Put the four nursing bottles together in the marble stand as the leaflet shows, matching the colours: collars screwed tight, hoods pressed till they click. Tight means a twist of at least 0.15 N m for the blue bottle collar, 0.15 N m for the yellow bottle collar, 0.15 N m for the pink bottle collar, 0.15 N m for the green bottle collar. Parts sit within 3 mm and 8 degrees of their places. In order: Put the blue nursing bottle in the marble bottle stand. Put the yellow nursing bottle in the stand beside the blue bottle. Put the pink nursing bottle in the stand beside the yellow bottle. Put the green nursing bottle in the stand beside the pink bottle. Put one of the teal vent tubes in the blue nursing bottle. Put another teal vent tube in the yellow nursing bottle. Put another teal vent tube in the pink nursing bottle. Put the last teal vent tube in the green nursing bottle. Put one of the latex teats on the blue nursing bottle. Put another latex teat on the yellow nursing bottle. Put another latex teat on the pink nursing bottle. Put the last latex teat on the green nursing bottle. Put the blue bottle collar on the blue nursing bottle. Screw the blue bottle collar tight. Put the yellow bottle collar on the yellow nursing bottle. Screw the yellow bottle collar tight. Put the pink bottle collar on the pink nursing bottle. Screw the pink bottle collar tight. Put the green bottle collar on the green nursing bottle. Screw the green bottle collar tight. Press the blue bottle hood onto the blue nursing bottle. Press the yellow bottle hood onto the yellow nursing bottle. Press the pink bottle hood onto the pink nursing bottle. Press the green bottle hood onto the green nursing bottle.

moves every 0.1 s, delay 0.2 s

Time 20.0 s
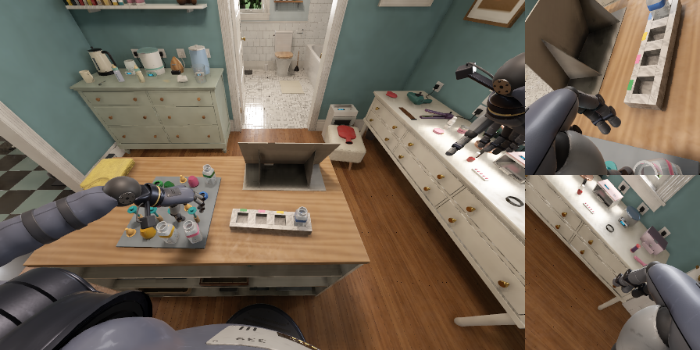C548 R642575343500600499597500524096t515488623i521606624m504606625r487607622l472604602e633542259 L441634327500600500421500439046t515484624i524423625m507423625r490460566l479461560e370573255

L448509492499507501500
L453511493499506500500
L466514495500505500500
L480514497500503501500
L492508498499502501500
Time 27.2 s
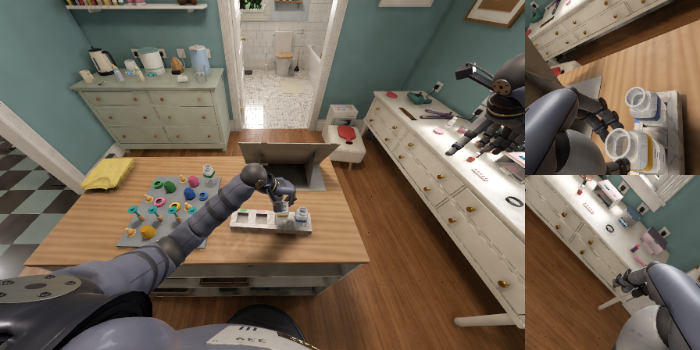C548 R642576343500600500597500524096t515488623i521606624m504606625r487607622l472604602e633542259 L522638339500600500412500453025t515474624i525432625m505436625r490457556l478458551e439623290

L498509502500503499500i497514496m501507497
L499511501500502500500
L500512500
L500513500t502484496i498511497m500504498
L500513500
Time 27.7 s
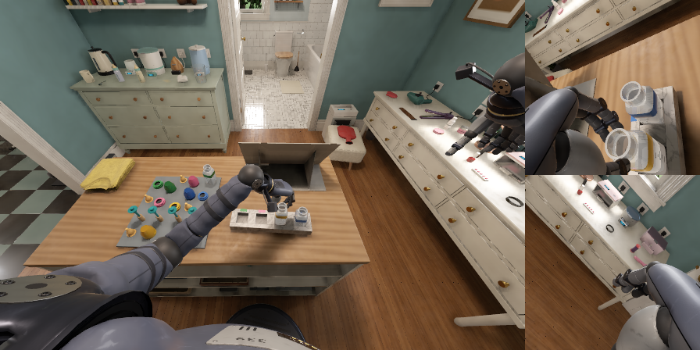C548 R642576343500600500597500524096t515488623i521606624m504606625r487607622l472604602e634542259 L521643340502600499409501460025t515474624i524432625m506436625r490457556l478458551e438623289

L500508499
Lt502484496
hold
hold
Lt501492498i499505498m500502499
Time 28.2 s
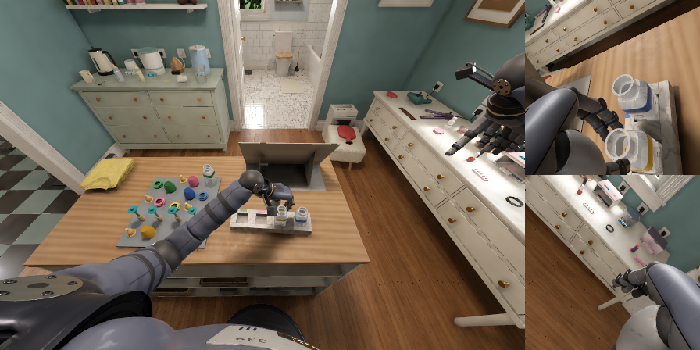C548 R642576343500600500597500524096t515488623i521606624m504606625r487607622l472604602e634542259 L521647340502600499409501460026t515474624i524432625m506435625r490457556l478458551e437624288

L500499500t500499500i500501500m500501500
Lt500502500i500499500m500498500
L500497500t500503500i500497500m500497500
L500488500t500503500i500496500m500496500
L498477500500499500500t500507500i500492500m500491500r500501502l500501501e503498505
L489470498500496500500i499494500m500491500r500503503l500502505
L477470495500494500500r500502506l500501504
